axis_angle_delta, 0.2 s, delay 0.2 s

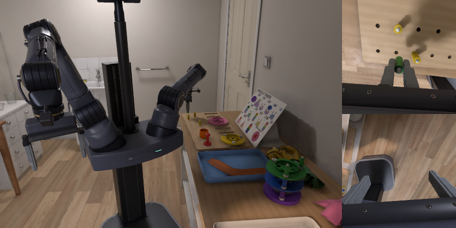R 408 -344 1099, 0 0 -100, 0 -100 0, 110. L -377 596 843, 0 0 -100, 91 -41 0, 14. Base. Camera 1019 -336 1410, -82 46 -34, 50 87 -3

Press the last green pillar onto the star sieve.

right position: 0.1 0.0 0.0
left position: 8.4 -1.4 4.5; rotation: -0.99 -0.08 -0.12 0.1; gripper: 0.0
base: 0.0 0.0 0.0
